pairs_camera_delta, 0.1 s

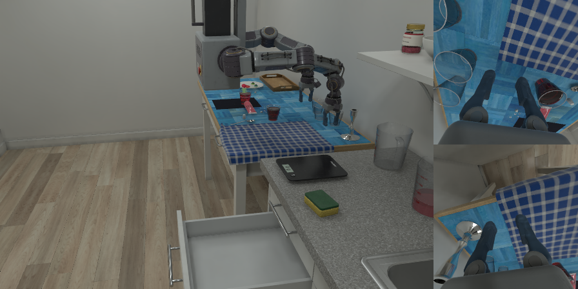R 511 -99 1623, 1 91 41, -99 7 -13, 32. L 466 -239 1894, 2 91 41, -99 7 -13, 34. Base. Camera 1546, -1 -91 -41

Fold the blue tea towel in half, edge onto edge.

R: position x=+0 y=+16 z=+7 | L: position x=+0 y=+17 z=+7
